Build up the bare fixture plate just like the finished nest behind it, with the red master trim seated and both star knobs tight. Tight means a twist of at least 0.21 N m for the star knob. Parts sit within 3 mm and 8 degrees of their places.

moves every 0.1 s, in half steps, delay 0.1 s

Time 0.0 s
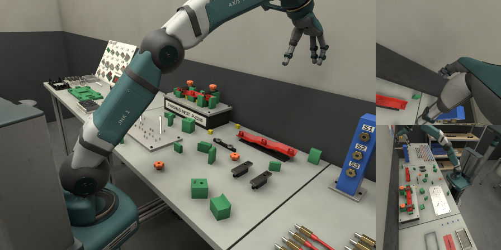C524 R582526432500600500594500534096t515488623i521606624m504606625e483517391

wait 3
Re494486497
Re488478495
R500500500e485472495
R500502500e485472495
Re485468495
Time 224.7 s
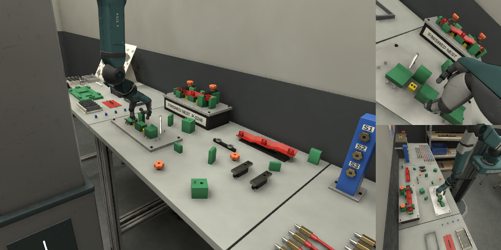C524 R452597482494600507578501563029t515516624i515578625m507543574e433456455

hold
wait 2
R498504501
R497508502
R497510502
R498512501
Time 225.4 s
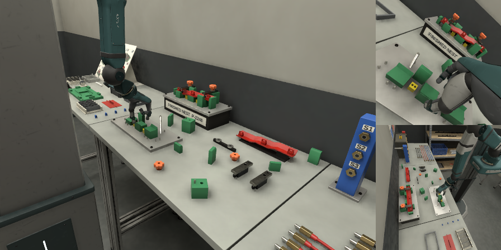C524 R452598482493600507577501563029t515516624i515578625m507543574e434458455

R498514501
R498514501
R498512501
R500512500
R500512500
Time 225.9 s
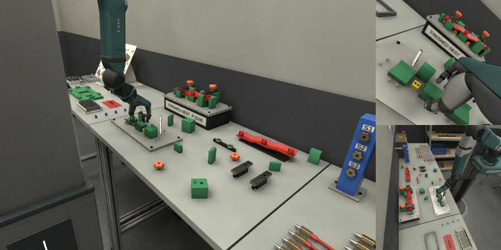C524 R451601482493600507577501563029t515516624i515578625m507543574e434461457

R500512500
R497510499
R499506498
R500502500
hold
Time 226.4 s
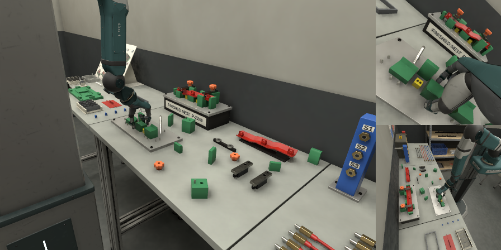C524 R451603482493600507577501563029t515516624i515578625m507543574e435463457

hold
R500500500t500501500i500499500
R502500499t500506500i500495500
Rt500505500
Rt500505500i500495500
Rt500504500i500495500
Rt500504500i500495500
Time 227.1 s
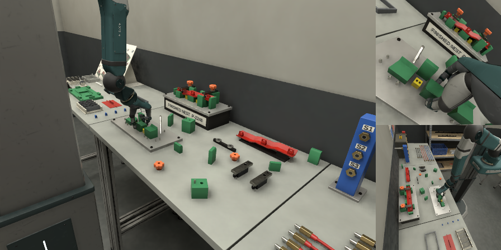C524 R452603482493600507577501563021t515521624i515573625m507543574e435463457

Rt500504500i500495500
Rt500502499i500497499
Rt500510498i501490498m500500498
Rt501517495i502483495m500500497
Rt501520495i502481495m500500497
Rt502520495m500500497
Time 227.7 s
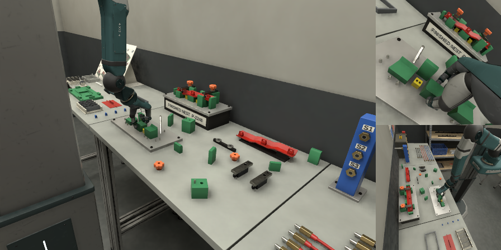C524 R452603482493600507577501563016t515524624i515569625m507543572e435463457

Ri503481494m500500497
Rm500500497
Rt501519495m500500497
hold
Rm500500497
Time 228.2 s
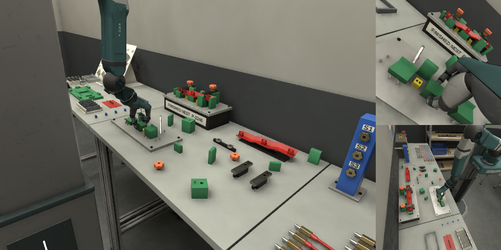C524 R452603482493600507577501563016t515524624i516568625m507543567e435463457

R500496500
R500494500
R500492500m500501498
R501492497
R499492498
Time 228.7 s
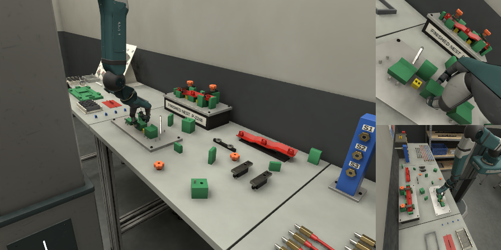C524 R452602482494600507578500563017t515524624i516568625m507544564e435462457

R500492500
R501490502
R501490502
R500488500
R498488501
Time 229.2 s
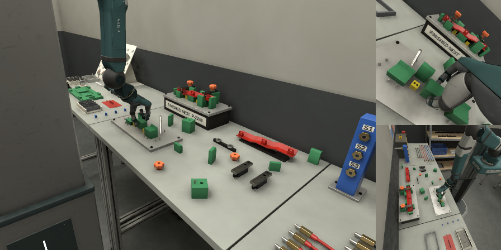C524 R452599482494600507578500563017t515524624i516568625m507544563e434459456

hold
hold
hold
R499496498
R499490498
R497472499
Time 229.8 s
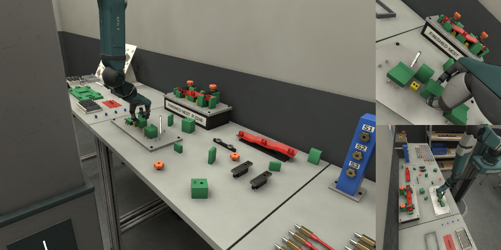C524 R452598482493600507577501563017t515524624i516568625m507544563e434458456

R497454499500498500500
R496444498492490498500
R494448494484480496500
R495462496477472497500
R495478499476470498500
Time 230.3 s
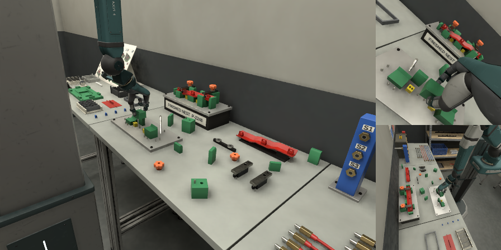C524 R451586481495600497569505572017t515524624i516568625m507544563e428445451

R497486499476468498500t502520495m500501499
R497488499477468497500
R496486498477466497500
R496486498478466499500
R496486498478466499500
